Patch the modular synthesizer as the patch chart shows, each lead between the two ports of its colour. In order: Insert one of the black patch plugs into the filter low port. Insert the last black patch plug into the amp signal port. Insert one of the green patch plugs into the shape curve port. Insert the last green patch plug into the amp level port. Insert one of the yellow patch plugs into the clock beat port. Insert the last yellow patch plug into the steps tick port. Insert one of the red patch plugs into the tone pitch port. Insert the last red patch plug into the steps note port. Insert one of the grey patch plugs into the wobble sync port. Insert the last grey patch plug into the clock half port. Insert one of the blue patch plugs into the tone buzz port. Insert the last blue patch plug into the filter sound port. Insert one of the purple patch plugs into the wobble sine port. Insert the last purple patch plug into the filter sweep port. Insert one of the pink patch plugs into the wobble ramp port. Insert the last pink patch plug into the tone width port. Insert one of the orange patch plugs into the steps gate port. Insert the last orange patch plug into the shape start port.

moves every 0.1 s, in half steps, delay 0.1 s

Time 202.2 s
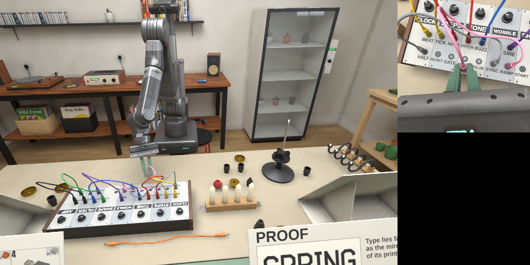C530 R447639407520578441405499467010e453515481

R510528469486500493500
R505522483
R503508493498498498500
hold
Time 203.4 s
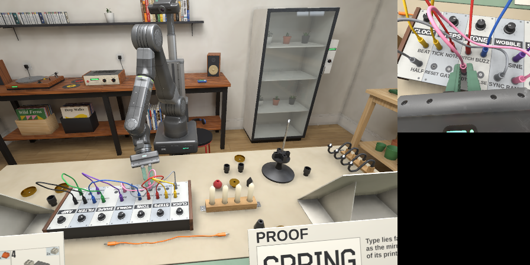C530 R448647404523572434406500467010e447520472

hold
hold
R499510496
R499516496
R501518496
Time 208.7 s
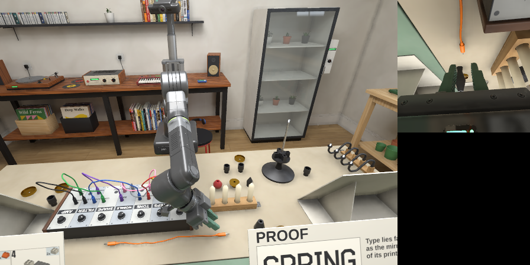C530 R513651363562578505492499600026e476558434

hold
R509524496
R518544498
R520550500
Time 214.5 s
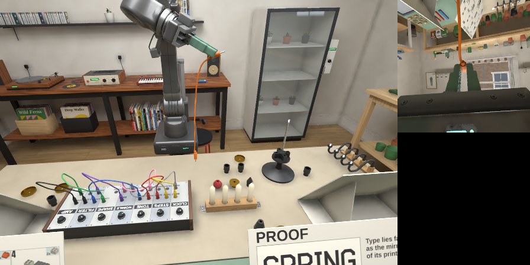C530 R507521403585548480522500598010e462507503

R408532579504500511500
R407538575505500515500
R411542564504498518500
R415544553504496520500
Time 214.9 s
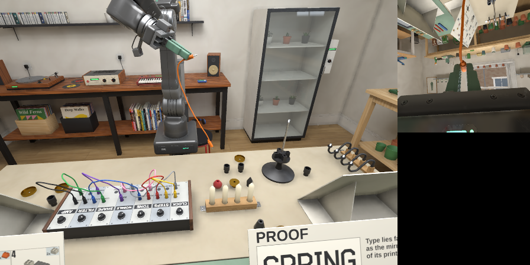C530 R487528421581555480523500597010e460505518

R418544546506496519500
R425540540506498517500
R454526524
R485510505
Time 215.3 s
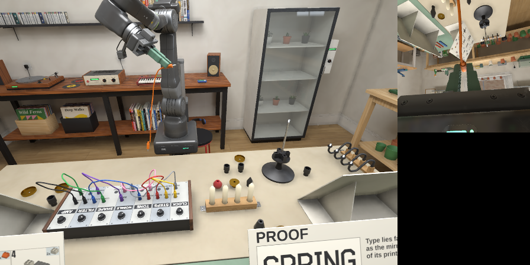C530 R471536432574565483522500598010e460505523

R497504495
hold
hold
hold
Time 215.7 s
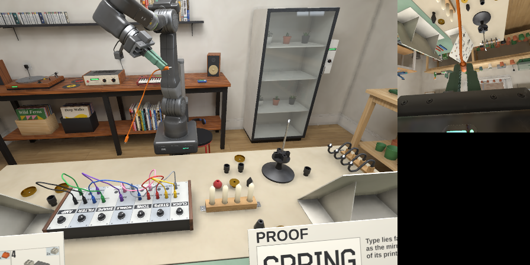C530 R470537432574566484521500598010e460505522

R499500496
R499498496
hold
R500502498
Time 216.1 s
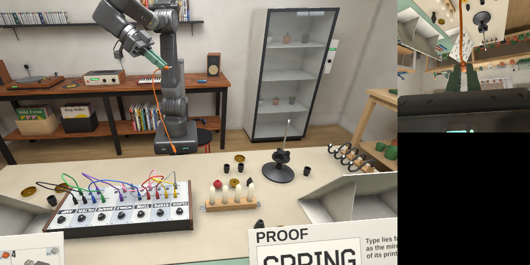C530 R470537432574566484521500598010e460505522

hold
hold
hold
R463518518502498510500
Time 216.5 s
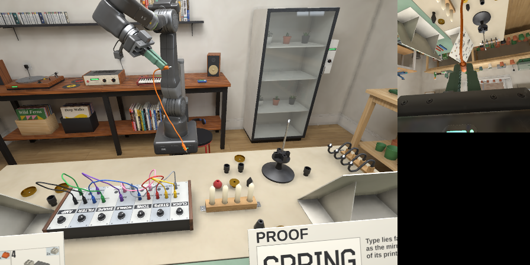C530 R470537432574565484521500598010e460505522

R427538540504496520500
R414546547505496522500
R413552543505496523500
R407558544506494527500
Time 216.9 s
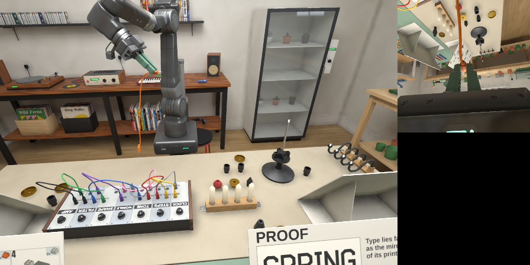C530 R455544441565575487519501598010e461504524

R401564545507494533500
R398574542508492537500
R399582536507488542500
R406588530506484546500
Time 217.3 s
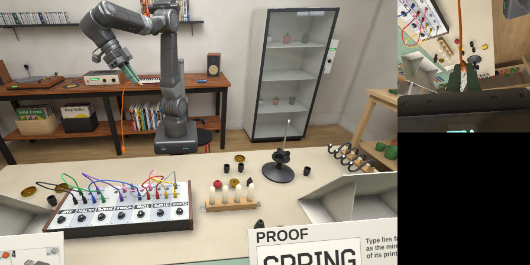C530 R433559451546589493514500599010e460504524

R416590526505482552500
R434590518502478557500
R458592507500476559500
R484590491496472560500
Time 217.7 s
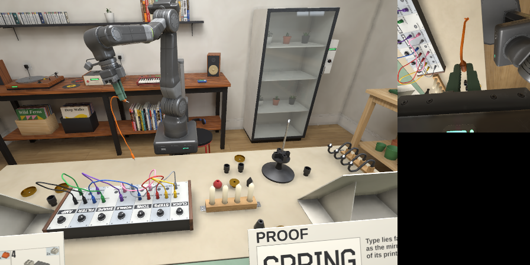C530 R417579457509600500498500600010e461504526

R505588476494470559500
R526584458489468555500
R545578441486466552500
R561568432484464548500
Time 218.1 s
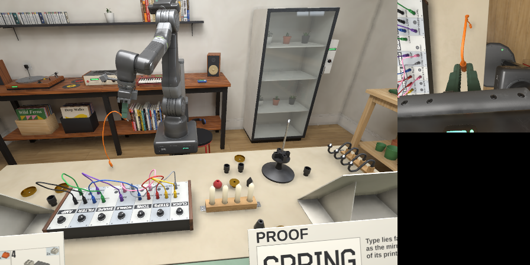C530 R420597451467594493476499597010e461504527

R573562427481462545500
R576558427480464539500
R580558424480464533500
R582558421481464526500
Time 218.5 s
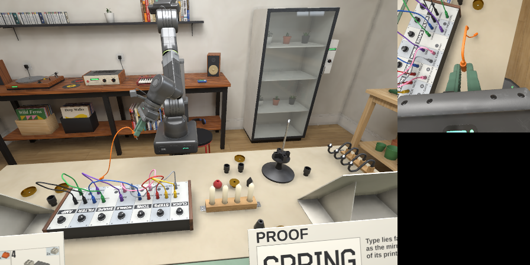C530 R435610436443576470451499587010e465506510

R581558419482464522500
R577562418485464515500
R568568416488464509500
R548578418494468501500
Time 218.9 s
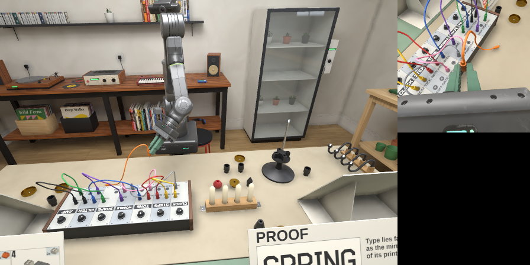C530 R451623418443562446431499572010e472513486

R531584424502472498500
R516578448503482495500
R507562474503490495500
R502536489
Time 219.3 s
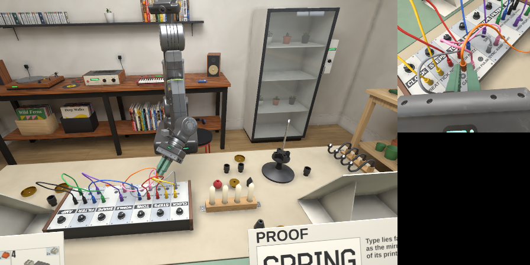C530 R457639406453563438420499560010e471522468

hold
hold
hold
hold
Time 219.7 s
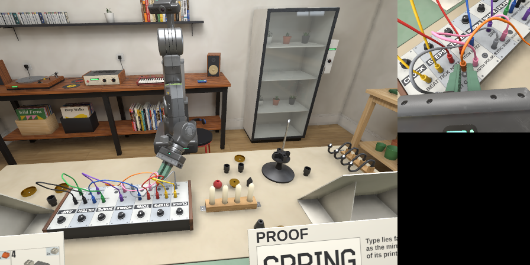C530 R457642405455563437419500559010e471523466

R502512498
R502520500
R500520498
R500516498
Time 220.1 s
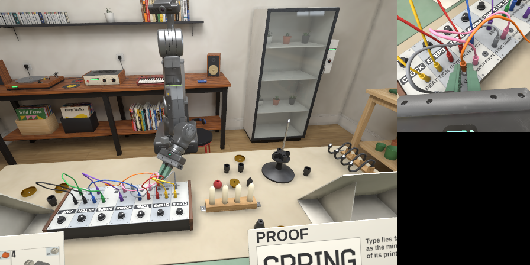C530 R457645405455563437419500559010e471525464

R500514498
R500514498
hold
hold
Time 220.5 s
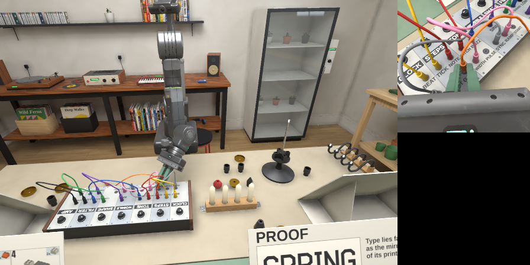C530 R457647405455563437419500558010e471526462

hold
R500510500
R500518500
R500520500
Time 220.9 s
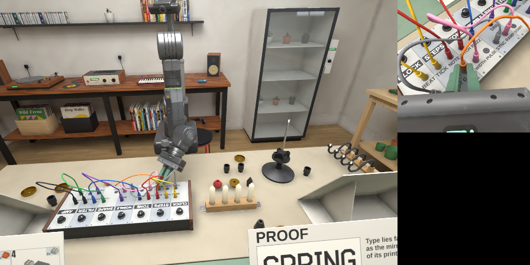C530 R457647405455563437419500558010e471527461

R500522500
R500520500
R500518500
hold
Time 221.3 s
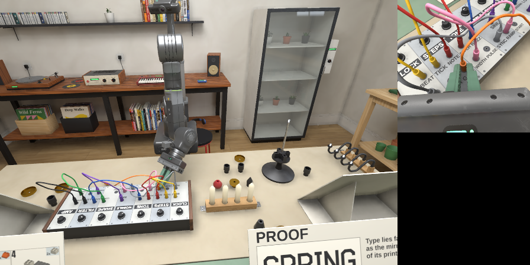C530 R457649405454562436419500559010e472528459

hold
R502514500
R502508500
hold
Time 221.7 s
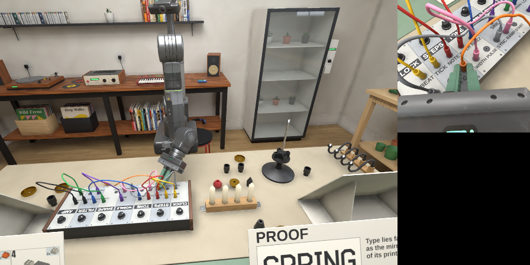C530 R457649405454562437419500559010e472528460

hold
R502506500502500498516
hold
hold
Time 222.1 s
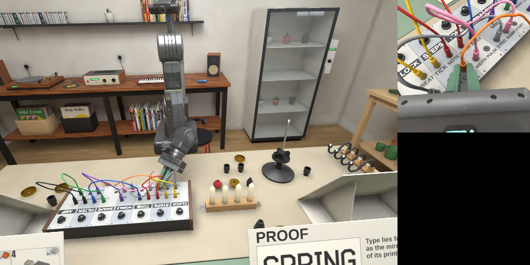C530 R457649406454562437419500559017e472528460

hold
R502500500502500500500
R510486508
R519470521502498500500
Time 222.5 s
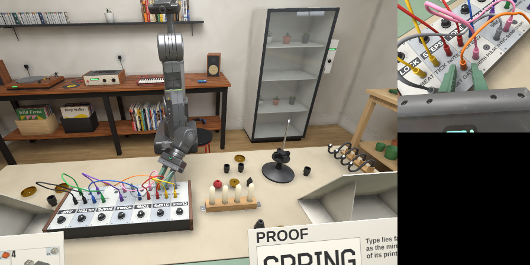C530 R458648407455563437419500559026e472526462

R525452531505498497500
R523444532509500494500
R507458523520500488500
R490478510531500481500
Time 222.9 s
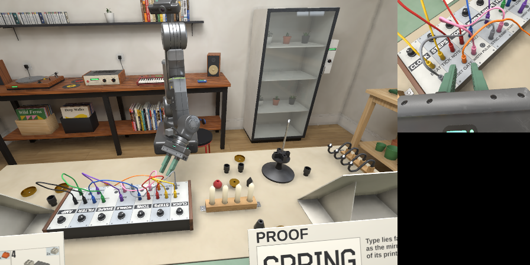C530 R462637414459571442418500558026e473516478

R474492503530500479500
R462500504528498480500
R450506506525496482500
R442512508523496485500
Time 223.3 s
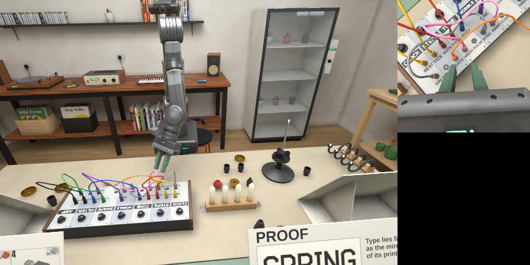C530 R454636415472587458417501556026e469513485

R437514509524496487500
R431514513524494487500
R423512514524490487500
R417510513528486488500
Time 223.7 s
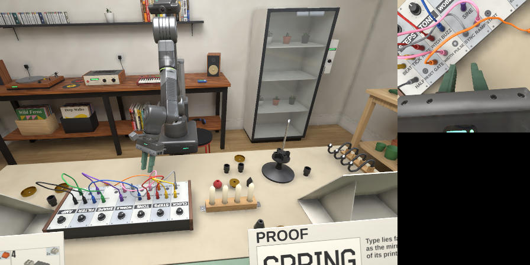C530 R439639419485595472414501552026e462513483

R408508511534480487500
R402504510539472483500
R405496514545466482500
R413486514548462484500
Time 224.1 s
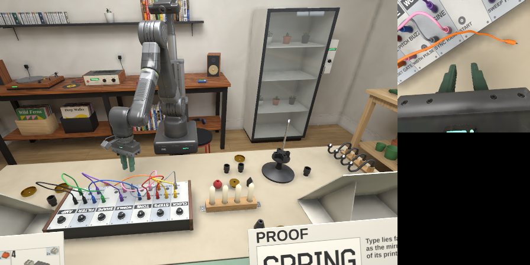C530 R418639422500600498406501533026e449518475

R421488513547462490500
R429496511542464495500
R449512509532472497500
R471526508522482499500
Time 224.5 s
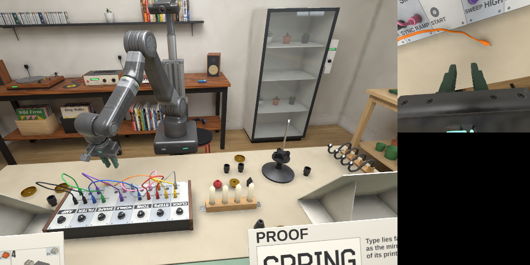C530 R404638425503596528400501508026e440527464

R489522504
R496508499504498501500
R500502498
hold
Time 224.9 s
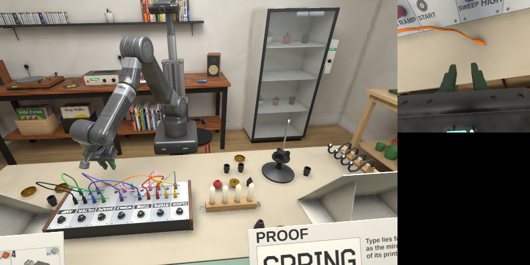C530 R402640426502594533400501504026e439529461

hold
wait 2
R503504497
hold
hold
